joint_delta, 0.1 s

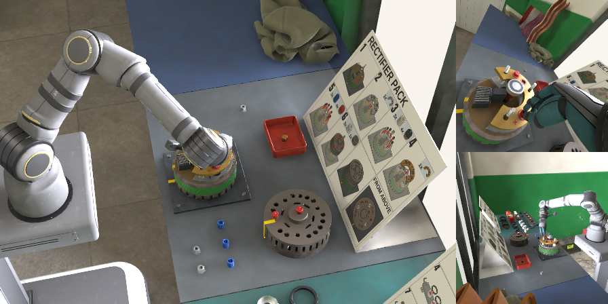R joints 146 -46 103 103 82 90 -107, 468 -51 112, -10 11 -99, 68 74 1, 0, tips 12 35 103, 20 46 105, 5 45 103. Torso joints 495. Base. Camera 315 -1001 1279, 12 64 -76, 98 -21 -2

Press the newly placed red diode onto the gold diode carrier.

R495499500507497495497500t502508497i499497499m500499500 B500500500
